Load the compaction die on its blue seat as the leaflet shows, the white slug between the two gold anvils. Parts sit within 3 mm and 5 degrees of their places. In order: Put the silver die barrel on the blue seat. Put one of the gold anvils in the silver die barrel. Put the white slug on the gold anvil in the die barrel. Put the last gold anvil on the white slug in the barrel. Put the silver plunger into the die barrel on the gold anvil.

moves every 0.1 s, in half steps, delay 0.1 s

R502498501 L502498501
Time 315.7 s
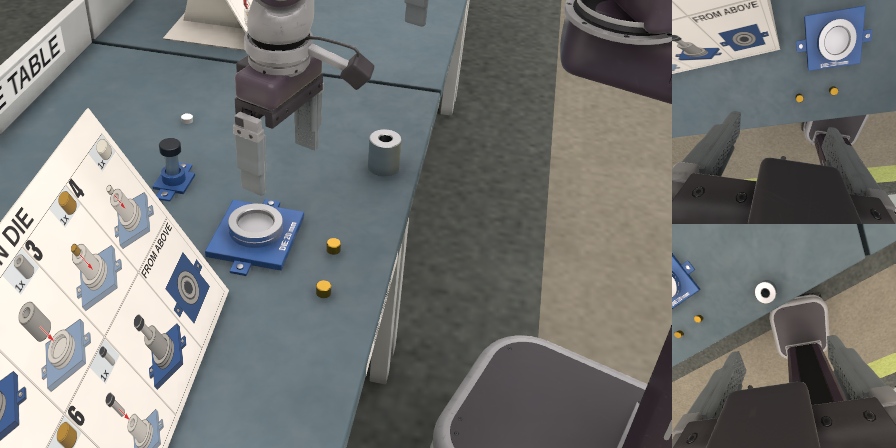C540 R535631521500600500554500584094e577518528 L486642442500600500554500584094e525527448

B501500503
B503499511
B506498523
B509498534
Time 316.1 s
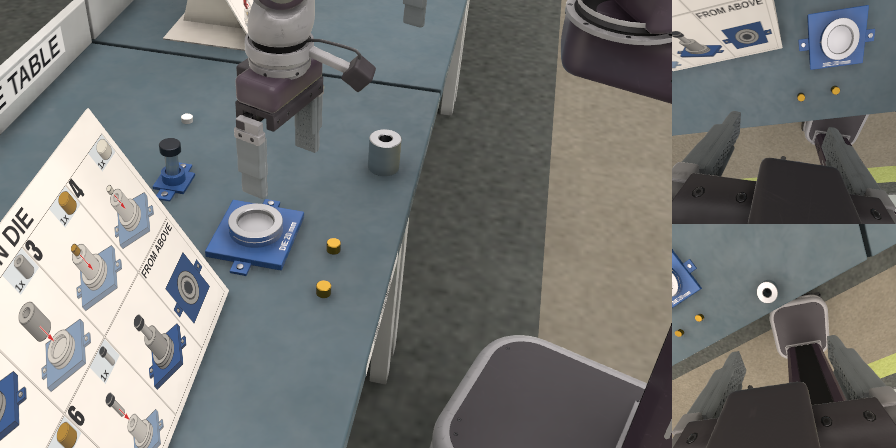C540 R534631520500600500552500585094e576518528 L486642440500600500552500585094e525527448

B512497545
L502498501 B515496555
B517496563
B519496570
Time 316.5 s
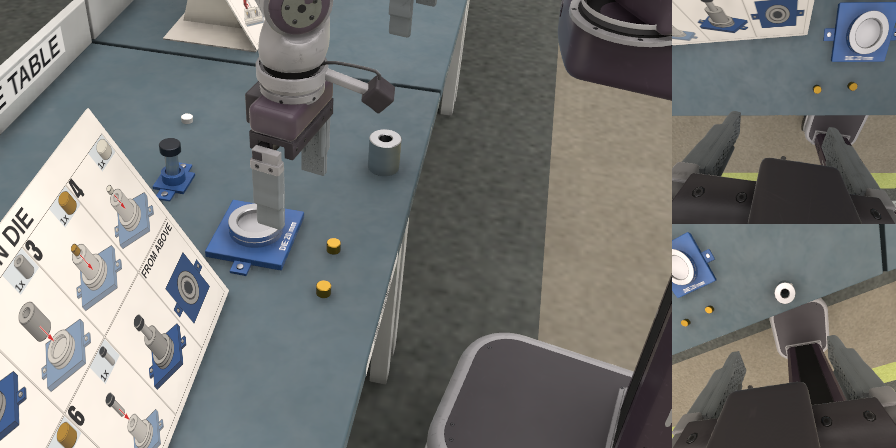C540 R527631512500600500540500592094e568518526 L490642426500600500540500592094e527527440

B520496576
B521495581
B521495582
B522495582
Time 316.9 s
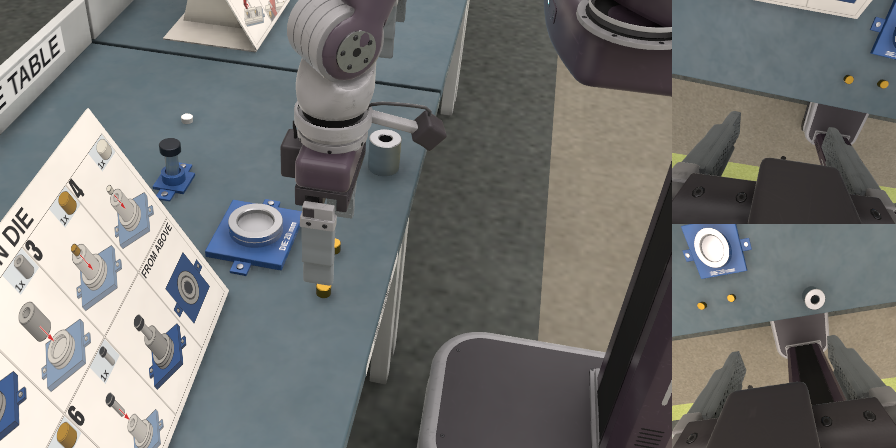C540 R517631497500600500518500598094e555518520 L501642405500600500518500598094e534527428

B522496581
B521496577
B520496573
B518495566
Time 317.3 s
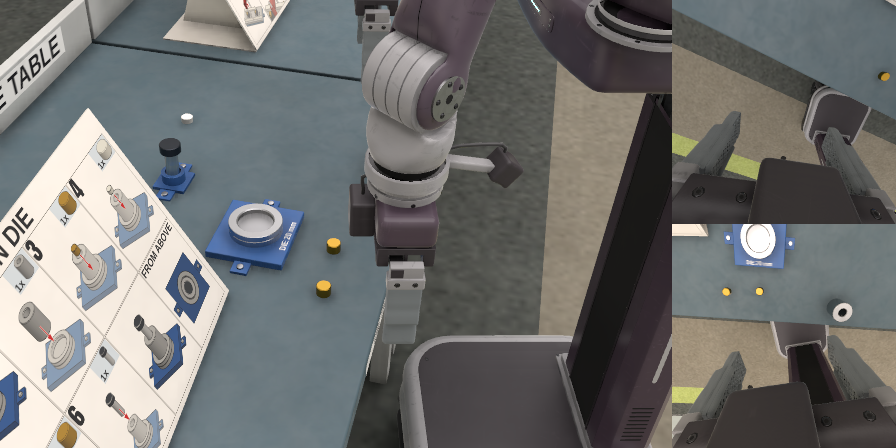C540 R511631480500600500495500600094e543518511 L517642387500600500495500600094e543527416

B515496558
B512497549
B510498539
B507498527
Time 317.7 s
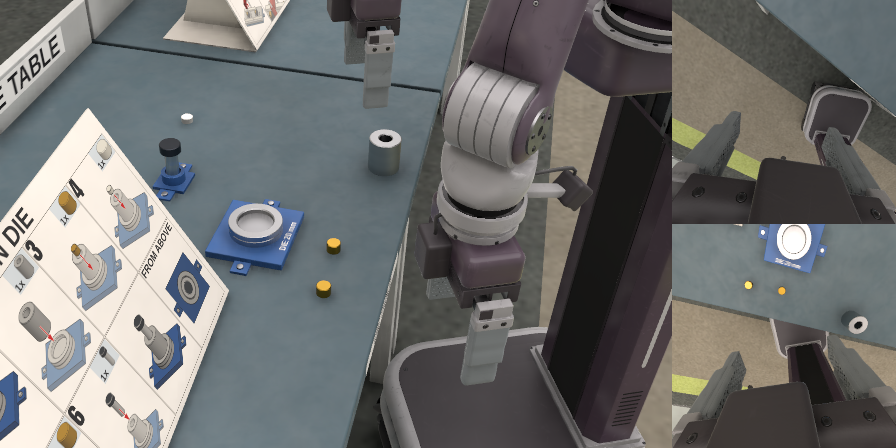C540 R510631468500600500479500598094e535518503 L530642377500600500479500598094e552527409

B504499515
hold
R503498505
hold
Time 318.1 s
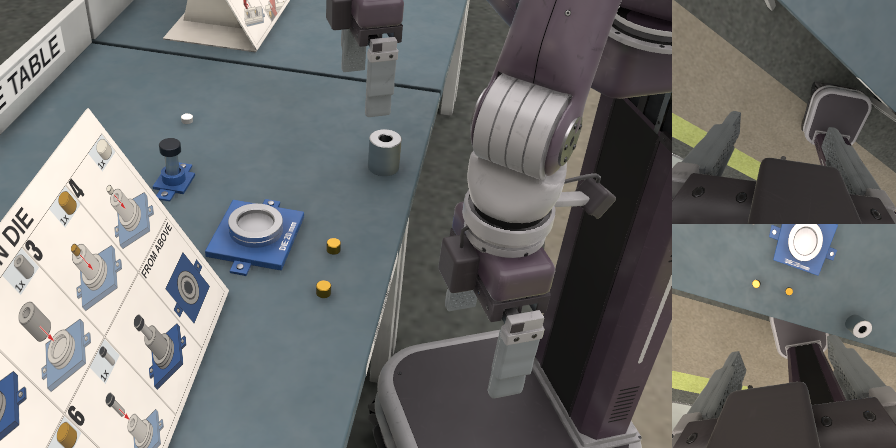C540 R510631465500600500476500597094e533518500 L533642375500600500476500597094e555527408

hold
hold
R500508513500500500486
R502518526
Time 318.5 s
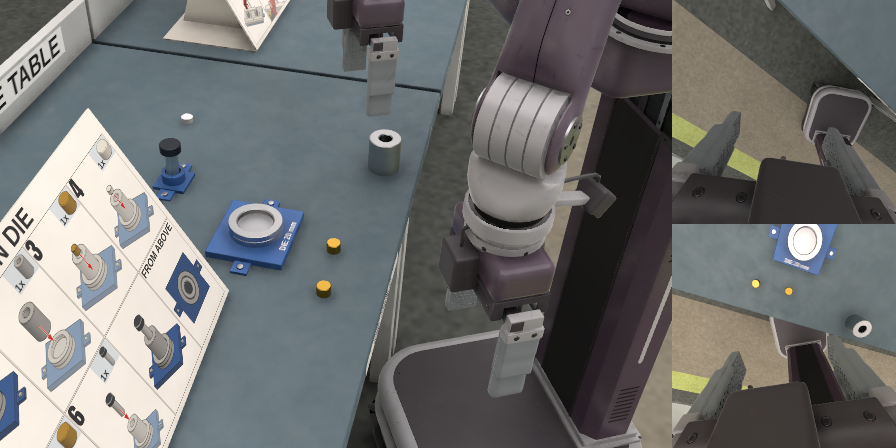C540 R510631465500600500476500597094e533518500 L533642375500600500476500597094e555527408

R506534546
R511550564
R512562575
R510570579
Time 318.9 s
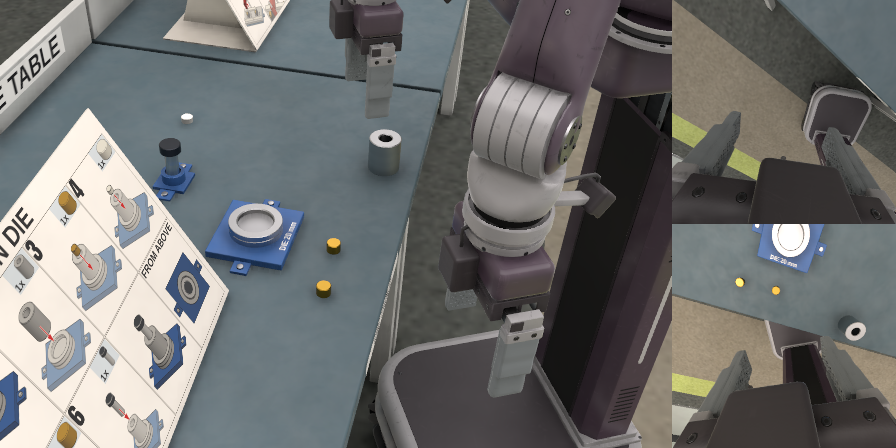C540 R511640475500600500476500597080e531520501 L533642375500600500476500597094e555527408

R511572583
R514572586
R518570590
R521568593
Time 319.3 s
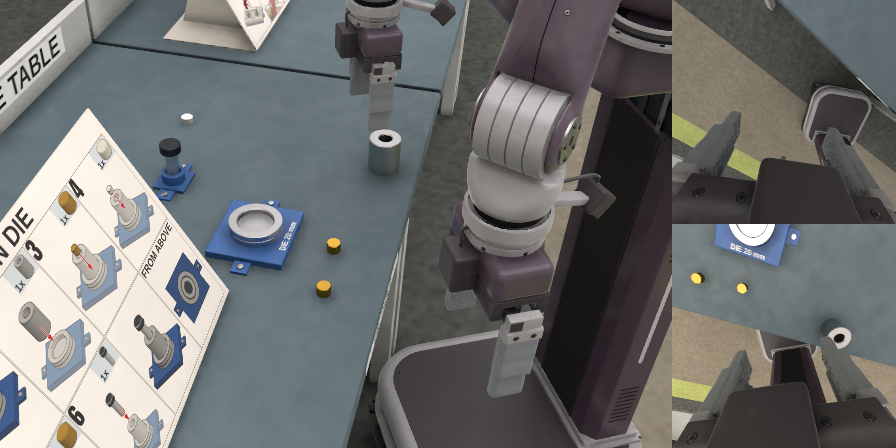C540 R513655492500600500476500597080e523528502 L533642375500600500476500597094e555527408

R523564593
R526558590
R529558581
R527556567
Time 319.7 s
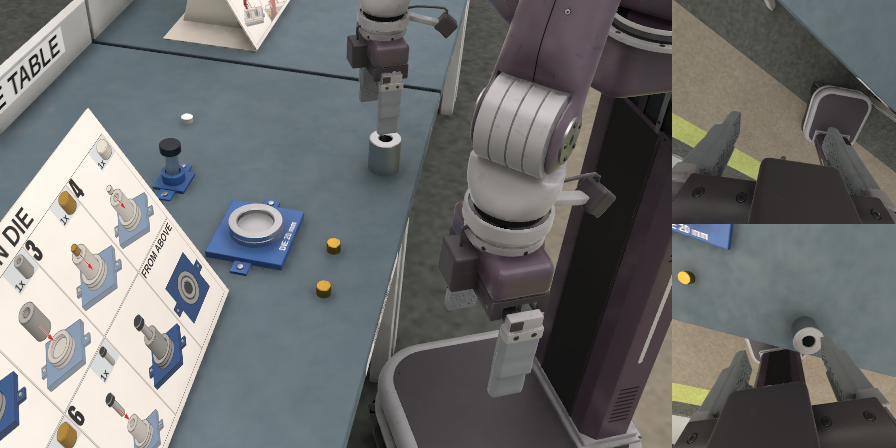C540 R518668511501600500476500597080e513540506 L533642375500600500476500597094e555527408

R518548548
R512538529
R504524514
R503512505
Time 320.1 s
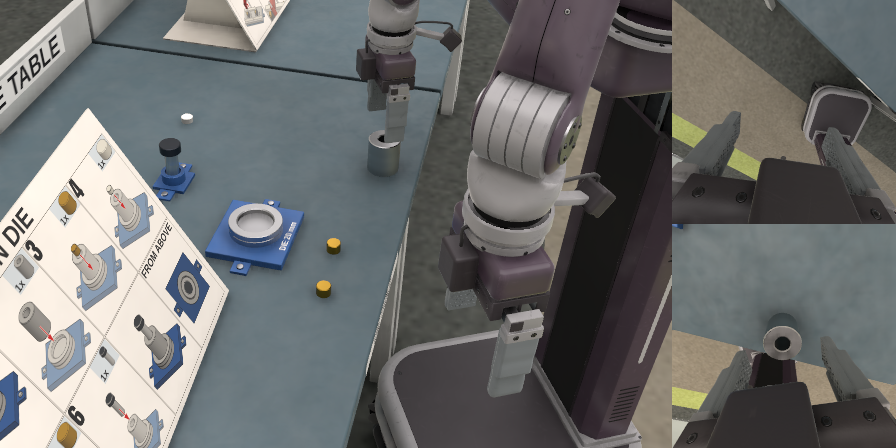C540 R521678519500600500476500597080e507552510 L533642375500600500476500597094e555527408

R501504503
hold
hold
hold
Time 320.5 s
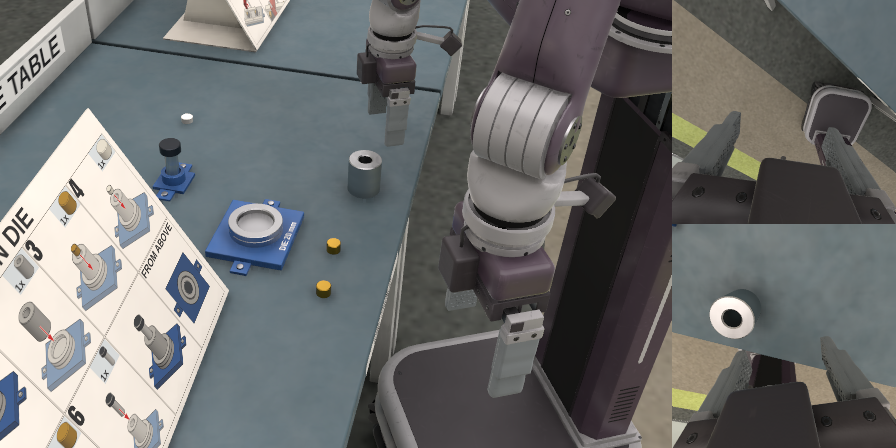C540 R522679519500600500476500597080e506555510 L533642375500600500476500597094e555527408

hold
hold
R501498503
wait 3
R496492492
R490486480
R481480462
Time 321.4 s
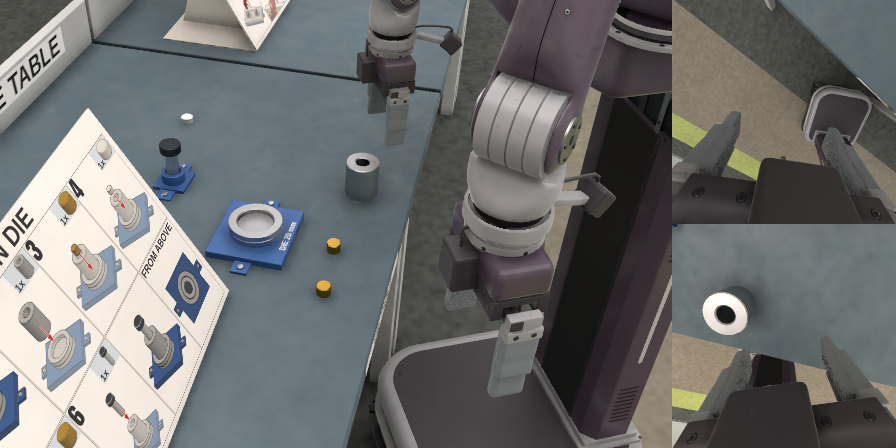C540 R521679519500600500476500597080e506554510 L533642375500600500476500597094e555527408

R473478447
R469486440
R471500447
R479514462
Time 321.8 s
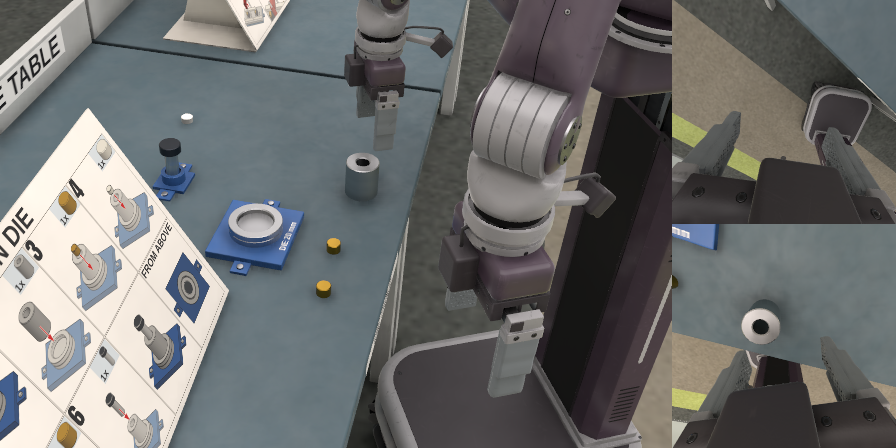C540 R516675509500600501476499597080e510548504 L533642375500600500476500597094e555527408

R488522477
R497520491
R501512498
hold
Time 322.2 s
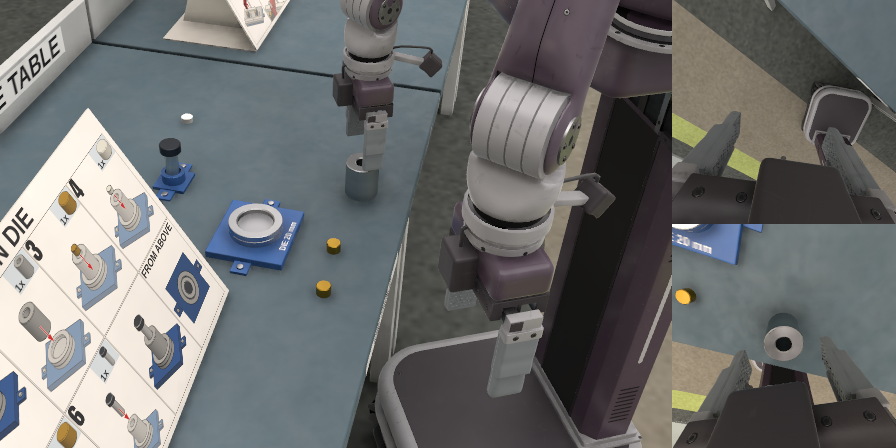C540 R513679503500600501476499597080e510552501 L533642375500600500476500597094e555527408

hold
hold
R501510504
R499522504
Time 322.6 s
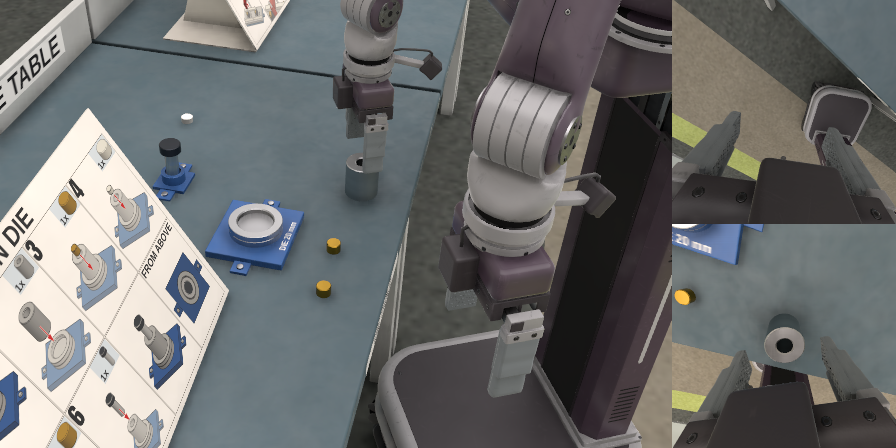C540 R513679502500600500476500597080e510552501 L533642375500600500476500597094e555527408

R497530501
R498534499497500501500
R500534500
R501528503
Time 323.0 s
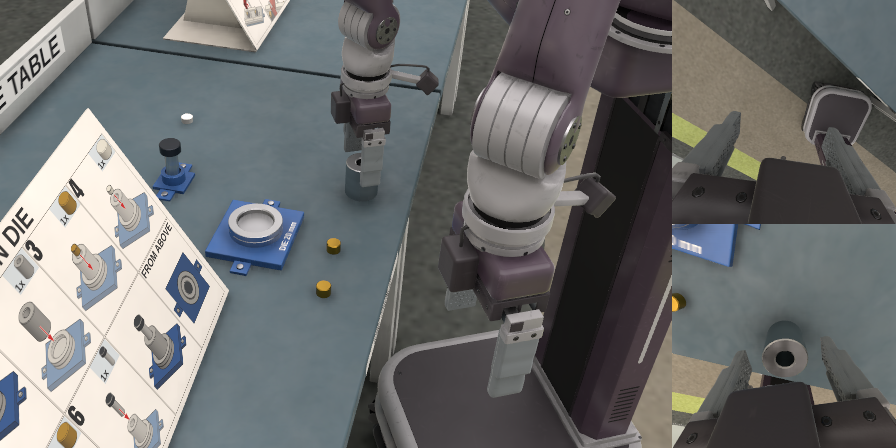C540 R512686502500600500476500597080e509558500 L533642375500600500476500597094e555527408

R501518503500500500500
R501508503
hold
R501500503
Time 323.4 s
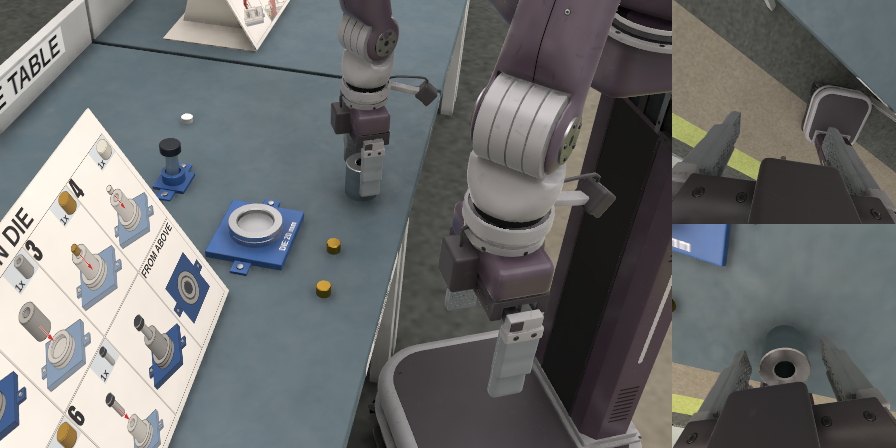C540 R512690503500600500476500597080e508563500 L533642375500600500476500597094e555527408

R501500503500500500460
R499500502500500500460
R500498500500500500476
hold
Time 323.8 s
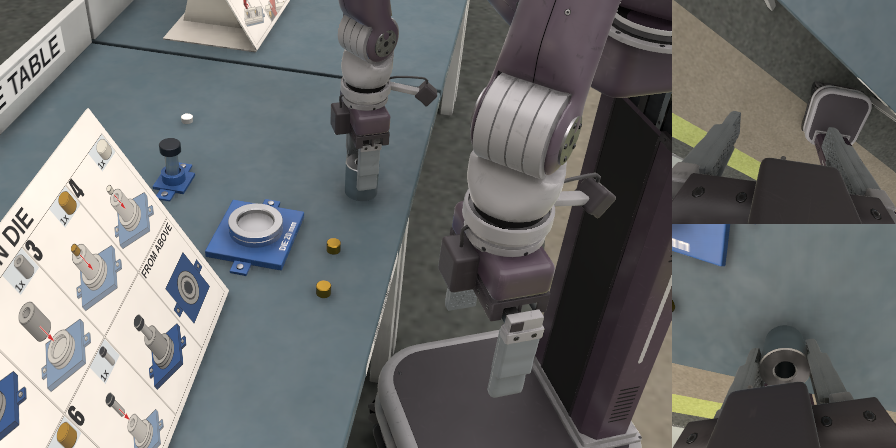C540 R512690503500600500476500597049e508563500 L533642375500600500476500597094e555527408

R501494503
R501484503
R499470502
R498460499
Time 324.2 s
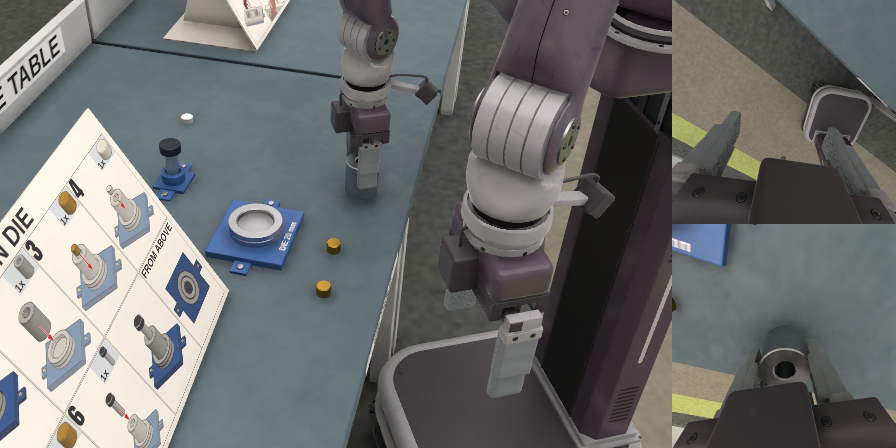C540 R512689503500600500476500597049e508562500 L533642375500600500476500597094e555527408

R498456499
R494462498
R494476498
hold
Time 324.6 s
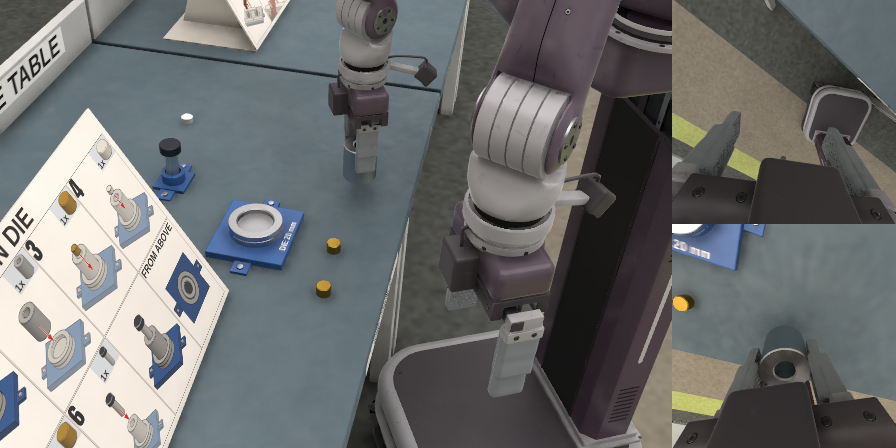C540 R511681502500600500476500597049e509555501 L533642375500600500476500597094e555527408

hold
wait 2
R489490494
R477486486
R462482473
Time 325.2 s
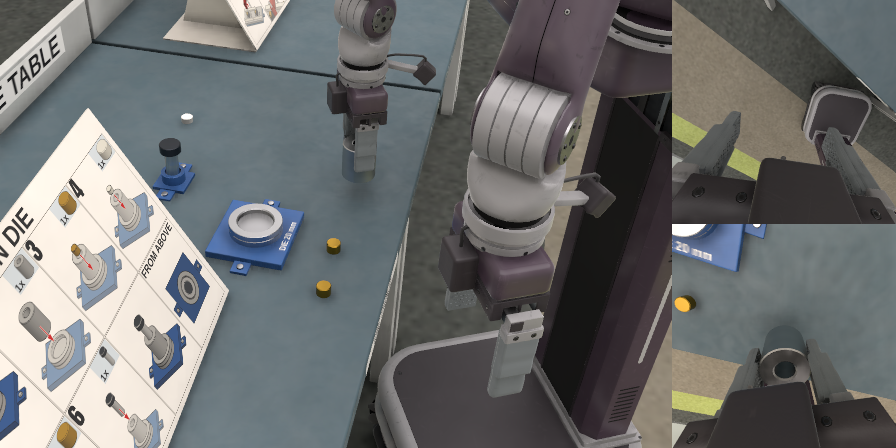C540 R510681502500600500476500597049e509554501 L533642375500600500476500597094e555527408

R457478470
R454476466
R463480471497500501500
R469484478
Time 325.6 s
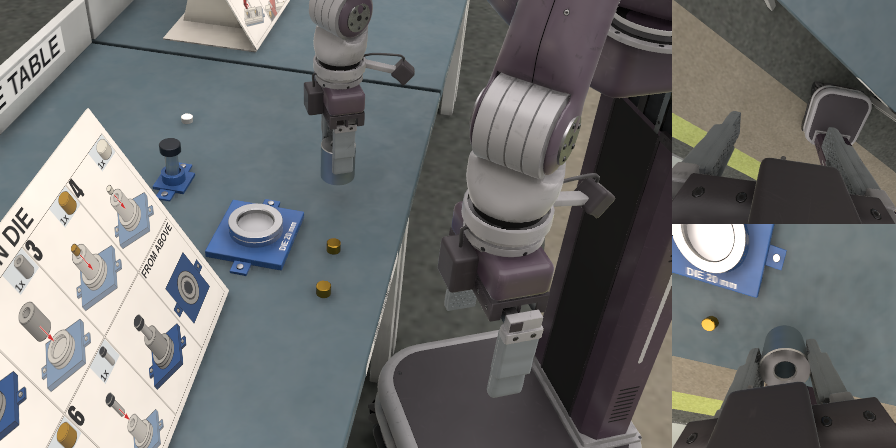C540 R502678495500600500476500597049e508551501 L533642375500600500476500597094e555527408

R474486481
R478486484499500502500
R480486485
R478486483500500500500
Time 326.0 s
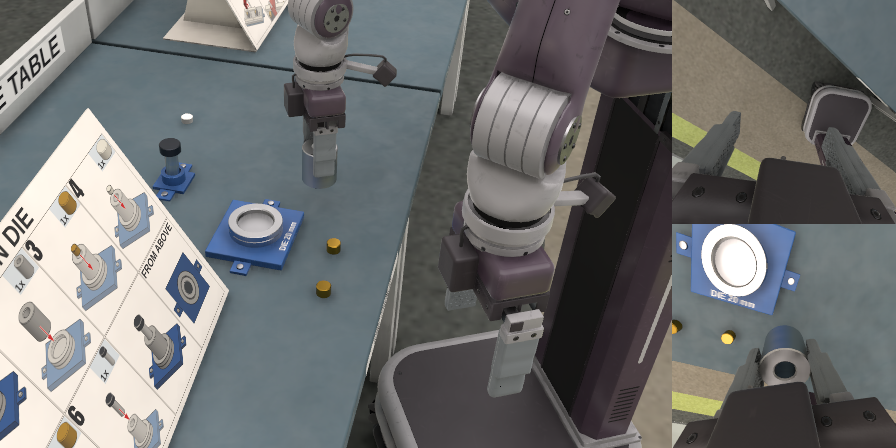C540 R496676491500600500476500597049e508550501 L533642375500600500476500597094e555527408

R474488481
R452488466
R428490450
R423496446
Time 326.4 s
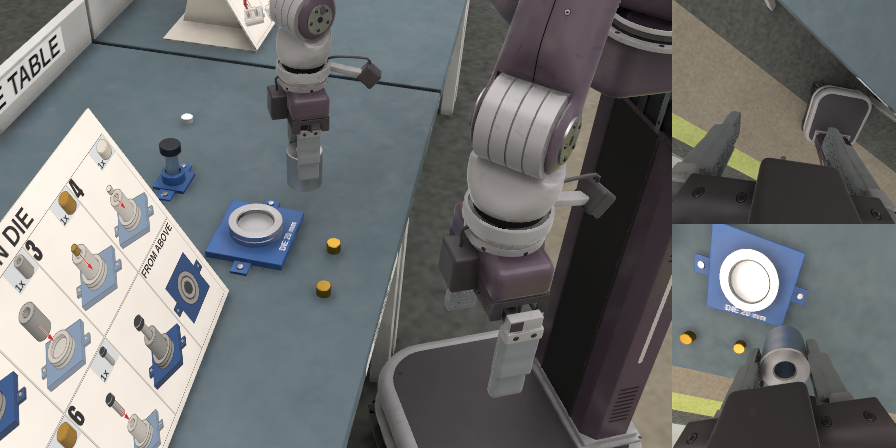C540 R489674486500600500476500597049e507551500 L533642375500600500476500597094e555527408

R437504455
R459508470
R476510484
R491508495
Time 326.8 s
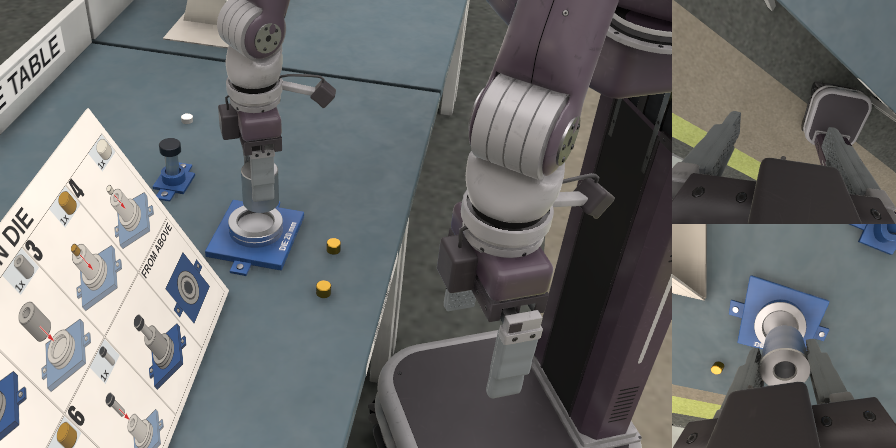C540 R475676476501600500476500597049e504558498 L533642375500600500476500597094e555527408

R498502499
R501498503
hold
Re481490486
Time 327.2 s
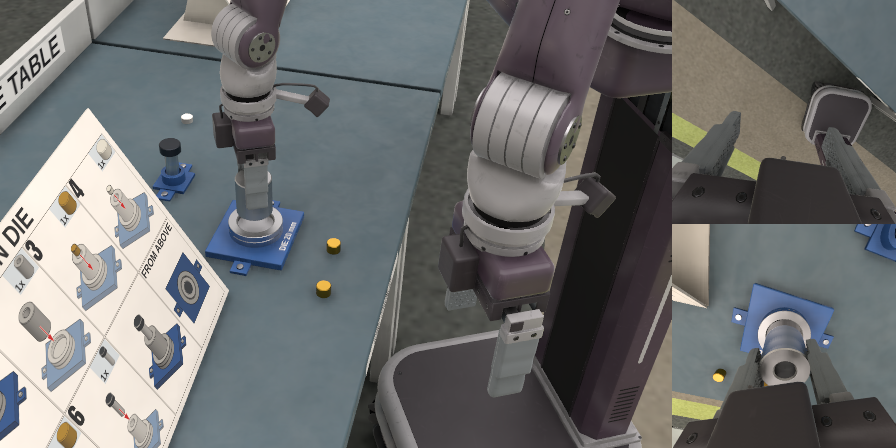C540 R474678475500600500476500597049e503561498 L533642375500600500476500597094e555527408

Re481490486
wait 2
R501500503
R501508503
R502512501
R502510501
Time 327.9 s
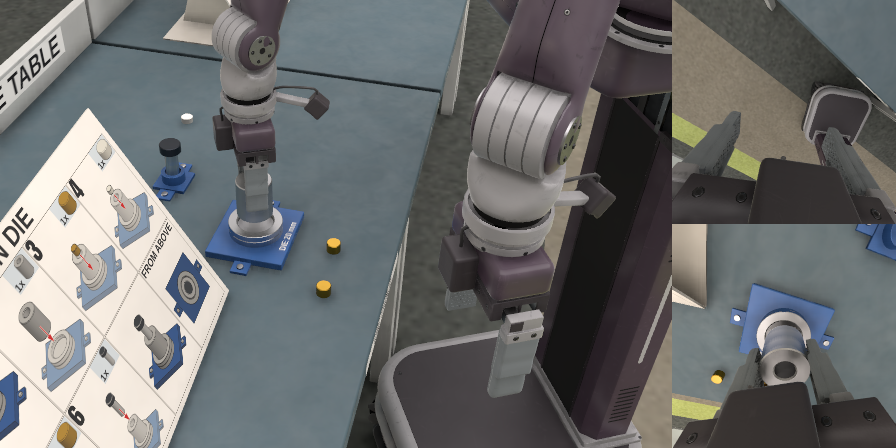C540 R474679475500600500476500597049e503562498 L533642375500600500476500597094e555527408

R501508503
R501506503
R501506503
R501506503
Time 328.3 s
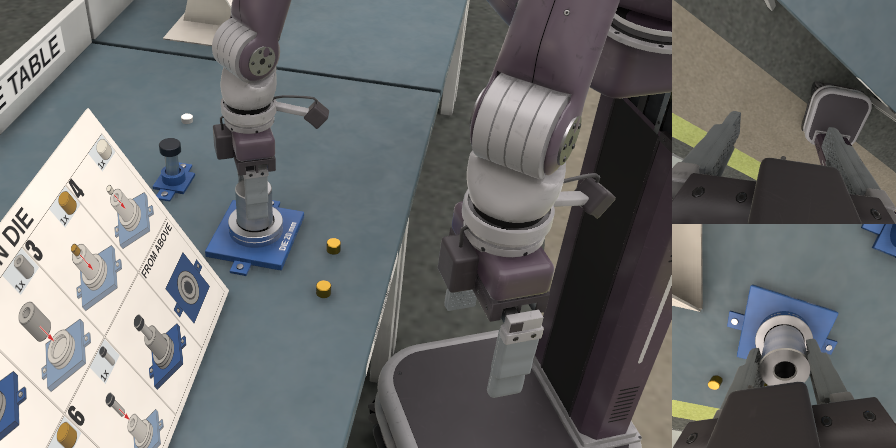C540 R474682475500600500476500597049e502565498 L533642375500600500476500597094e555527408

R501504503
R501500503
hold
hold
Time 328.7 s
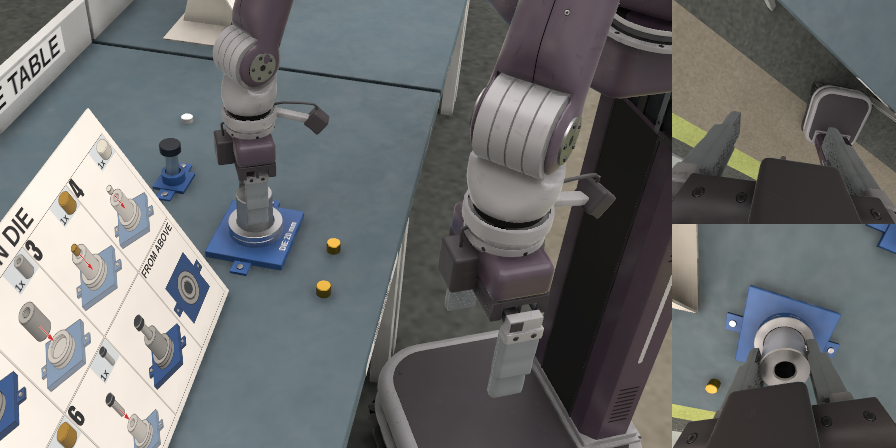C540 R474685475500600500476500597049e502567497 L533642375500600500476500597094e555527408

R501498503500500500523
hold
hold
R501500503
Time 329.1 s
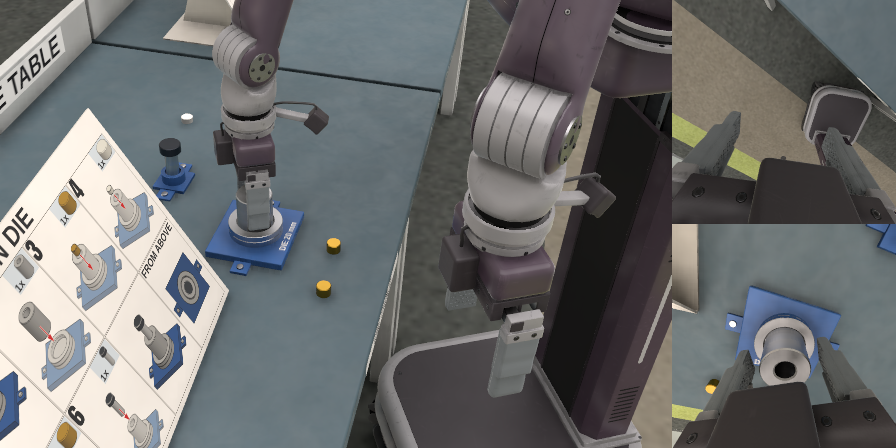C540 R474684475500600500476500597072e502567498 L533642375500600500476500597094e555527408

hold
hold
hold
R501484503 L498502514500500500460
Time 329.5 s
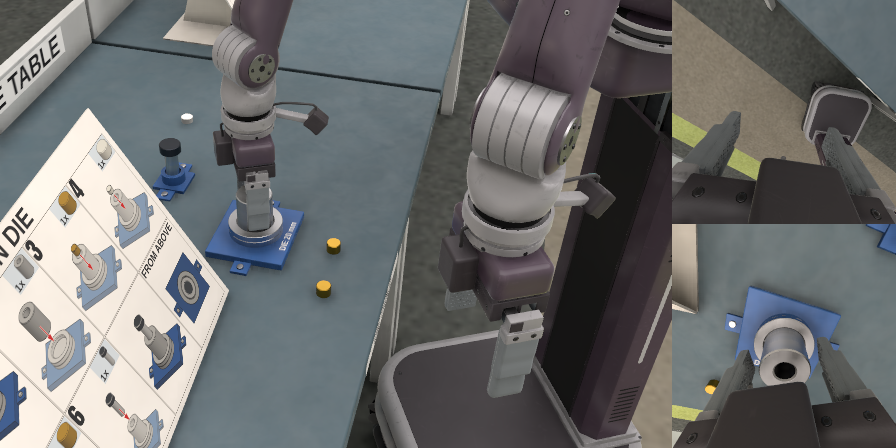C540 R474685475500600500476500597072e502567498 L533642375500600500476500597094e555527408

R501468504 L491510527500500500460
R496452511 L481522546500500500460
R493446523 L471532564500500500484
R481452546 L466542579
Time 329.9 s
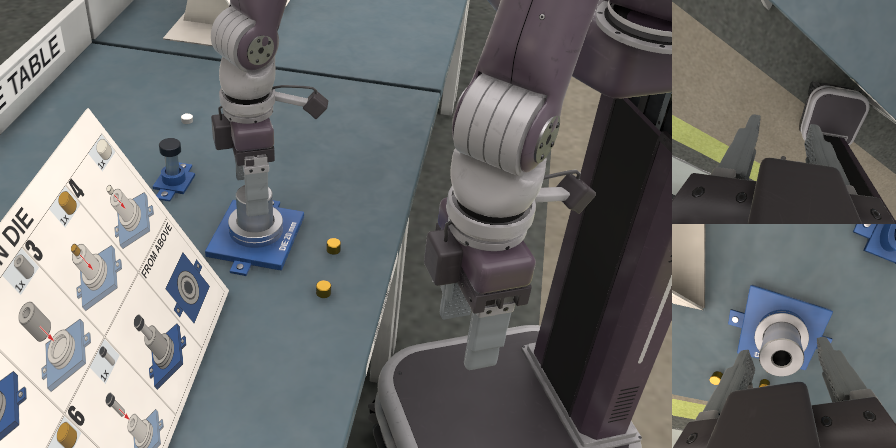C540 R473678477500600500476500597072e502562498 L530646381500600500476500597045e553528409

R469464570500500500474 L464548587
R461482590 L460550592
R458500600 L458548594499500502500
R459516602 L460546592
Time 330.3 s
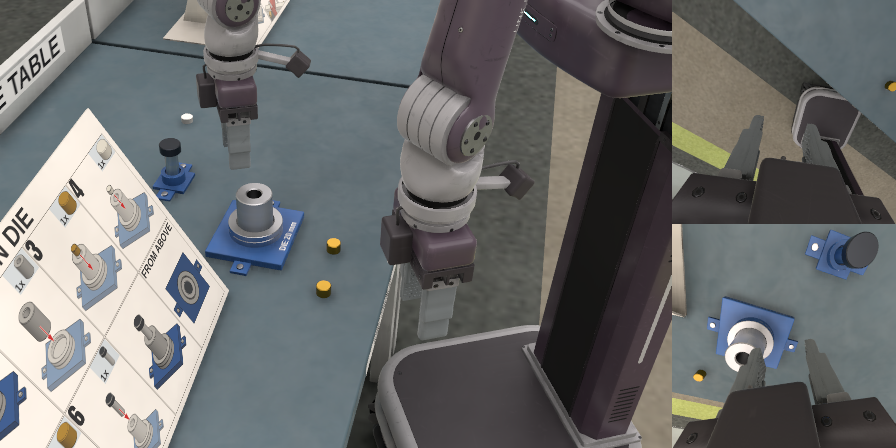C540 R467672491500600499476501597046e499554507 L522656399501600500476500597046e543533415

R458526604 L461546590
R458530604 L461548588
R457530602 L460548586
R455526601 L459548588
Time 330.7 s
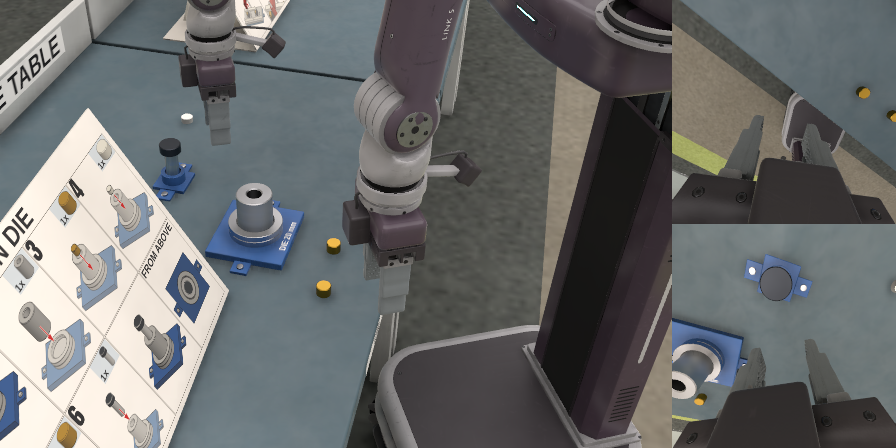C540 R458677512500600499476501597046e492558521 L514667417501600499476501597046e533541425

R456522599 L459546590
R455520601 L459548588
R456522599 L461550584
R460526592 L464550574
